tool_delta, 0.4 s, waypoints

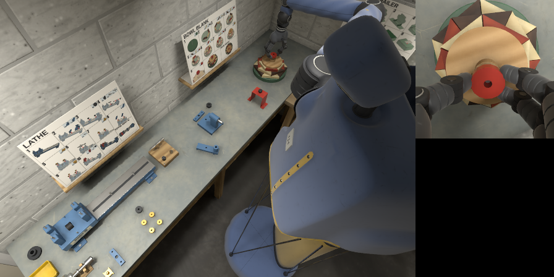R 433 1109 1358, 0 100 1, -97 0 -23, 31, tips 0 -26 177, 15 28 178, -15 27 178. Base. Camera 2106, 0 84 54, 100 0 0

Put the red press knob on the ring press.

R503499501501501589485t500503499i500496499m500497499 B500500500
